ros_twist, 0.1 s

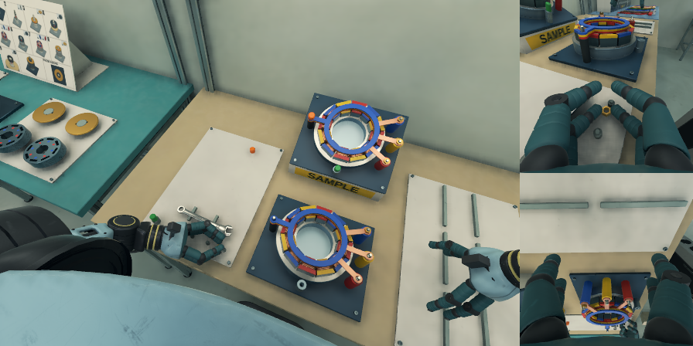R 351 -290 987, 0 26 -97, -100 1 0, 112, tips 19 -66 132, 19 66 131, -19 66 131, -19 -66 131. L 254 198 914, 35 -87 -34, -93 -37 0, 11, tips 19 13 131, 19 -13 131, -19 -13 132, -19 14 131. Base. Camera 117 26 1530, 51 21 -83, 38 -93 0

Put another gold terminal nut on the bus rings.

right_twist: {linear: {x: 0.000, y: 0.000, z: 0.000}, angular: {x: 0.00, y: 0.00, z: 0.00}}
right_gripper: {position: 0.112}
right_thumb: {thumb_x: 0.000, thumb_y: 0.000, thumb_z: 0.000}
right_index: {index_x: 0.000, index_y: 0.000, index_z: 0.000}
right_middle: {middle_x: 0.000, middle_y: 0.000, middle_z: 0.000}
right_ring: {ring_x: 0.000, ring_y: 0.000, ring_z: 0.000}
left_twist: {linear: {x: 0.000, y: 0.000, z: 0.010}, angular: {x: 0.00, y: 0.00, z: 0.00}}
left_gripper: {position: 0.011}
left_thumb: {thumb_x: 0.000, thumb_y: 0.000, thumb_z: 0.000}
left_index: {index_x: 0.000, index_y: 0.000, index_z: 0.000}
left_middle: {middle_x: 0.000, middle_y: 0.000, middle_z: 0.000}
left_ring: {ring_x: 0.000, ring_y: 0.000, ring_z: 0.000}
cmd_vel: {linear: {x: 0.000, y: 0.000}, angular: {z: 0.00}}
